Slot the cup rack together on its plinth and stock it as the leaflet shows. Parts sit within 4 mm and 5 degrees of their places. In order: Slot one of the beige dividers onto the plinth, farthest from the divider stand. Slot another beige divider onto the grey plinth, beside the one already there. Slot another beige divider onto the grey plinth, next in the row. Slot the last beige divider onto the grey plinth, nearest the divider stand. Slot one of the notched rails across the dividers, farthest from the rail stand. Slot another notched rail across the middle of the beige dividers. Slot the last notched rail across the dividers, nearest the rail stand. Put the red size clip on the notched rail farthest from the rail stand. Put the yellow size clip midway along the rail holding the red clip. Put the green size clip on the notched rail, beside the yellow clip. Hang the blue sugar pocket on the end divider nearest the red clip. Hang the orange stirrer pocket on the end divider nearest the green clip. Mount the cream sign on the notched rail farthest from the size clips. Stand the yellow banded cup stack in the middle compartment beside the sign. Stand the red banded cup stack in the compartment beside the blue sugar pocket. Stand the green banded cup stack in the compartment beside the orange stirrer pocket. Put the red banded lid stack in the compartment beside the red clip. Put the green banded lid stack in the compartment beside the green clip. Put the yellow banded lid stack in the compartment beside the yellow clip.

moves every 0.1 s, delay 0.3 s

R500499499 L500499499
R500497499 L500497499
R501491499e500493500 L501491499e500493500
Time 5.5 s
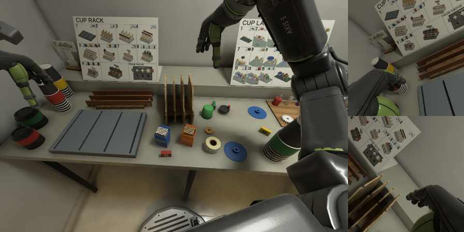C547 R530548354500600500472500596096t515488623i521606624m504606625r487607622l472604602e593550318 L404564329500600500528500404096t515512623i521394624m504394625r487393622l472396602e381563254 E484547

R501484499e500485500 L501484499e500485500
R500477499e500479500 L501477499e500479500
R500473499e498476501 L500473499e501477502
R500473499e498476501 L500473499e501476502
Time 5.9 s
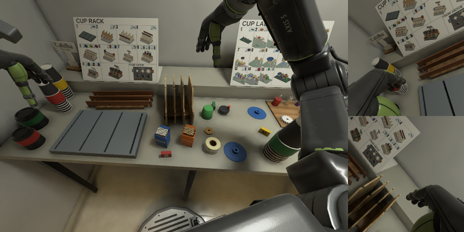C547 R530547354500600500472500596096t515488623i521606624m504606625r487607622l472604602e592549318 L404563329500600500528500404096t515512623i521394624m504394625r487393622l472396602e381562254 E484547

R500475499e500477500 L501475499e500477501
R501481499e501482500 L501481499e500481500
R501481498e501482500 L500480499e500481500
R500478498e500479500 L500478499e500479500
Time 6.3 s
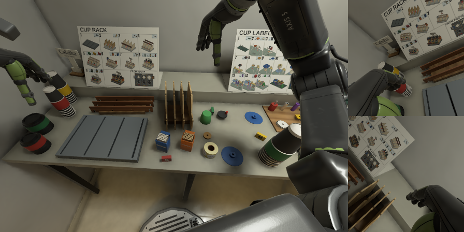C547 R529546354500600500472500596096t515488623i521606624m504606625r487607622l472604602e592550318 L404562329500600500528500404096t515512623i521394624m504394625r487393622l472396602e381563255 E484547

R500478499e500480500 L500479499e500480500
R501479499e499481500 L501480498e501481500
R501479499e500480500 L501478499e500480500
R500481499e501481500 L501481499e500481500
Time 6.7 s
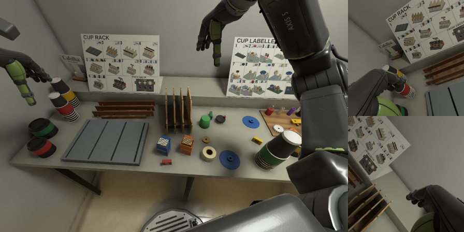C547 R529546354500600500472500596096t515488623i521606624m504606625r487607622l472604602e592549318 L404562329500600500528500404096t515512623i521394624m504394625r487393622l472396602e381562254 E484547

R500488499e502486499 L500488499e499486498
Re501494500 Le499493498
R501499498
hold
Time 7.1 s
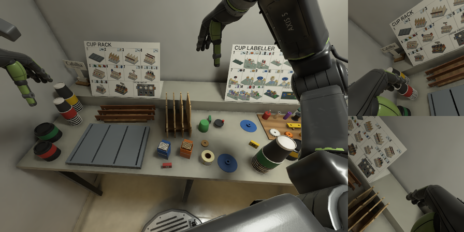C547 R529547354500600500472500596096t515488623i521606624m504606625r487607622l472604602e592550318 L404563329500600500528500404096t515512623i521394624m504394625r487393622l472396602e381563254 E484547

hold
hold
B500500498
B500500488
L501498499 B500500471
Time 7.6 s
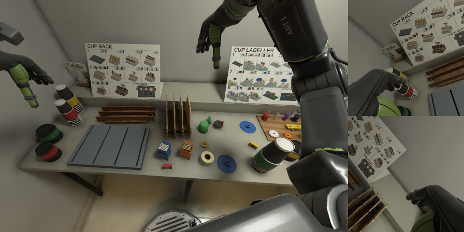C547 R530548354500600500472500596096t515488623i521606624m504606625r487607622l472604602e593550318 L404564329500600500528500404096t515512623i521394624m504394625r487393622l472396602e381562254 E484547

B500500454
L502498499 B500500442
B500500435
B500500434
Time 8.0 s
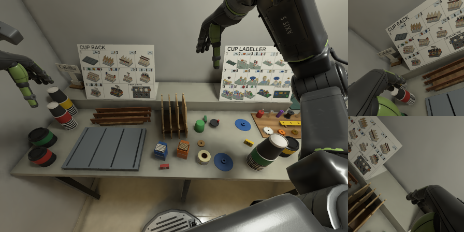C547 R530548354500600500472500596096t515488623i521606624m504606625r487607622l472604602e593550318 L404564329501600500528500404096t515512623i521394624m504394625r487393622l472396602e381562254 E484547

B500500438
B500500447
B500500461
B500500478
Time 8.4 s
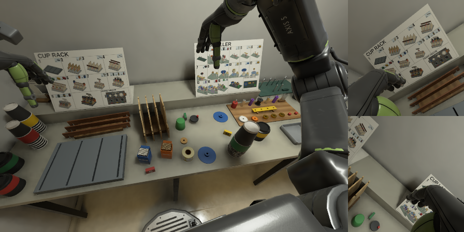C547 R530548354500600500472500596096t515488623i521606624m504606625r487607622l472604602e590550320 L404564329500600500528500404096t515512623i521394624m504394625r487393622l472396602e380562251 E484547

hold
hold
hold
hold
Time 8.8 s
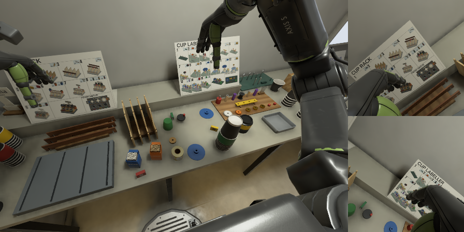C547 R530548354500600500472500596096t515488623i521606624m504606625r487607622l472604602e592550318 L404564329500600500528500404096t515512623i521394624m504394625r487393622l472396602e380562253 E484547

hold
hold
E508501
E532504
E565509
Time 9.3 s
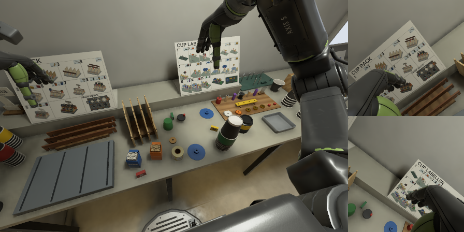C547 R530548354500600500472500596096t515488623i521606624m504606625r487607622l472604602e593550318 L404564329500600500528500404096t515512623i521394624m504394625r487393622l472396602e381562254 E484547

E596513
E611515
E607514
E582510
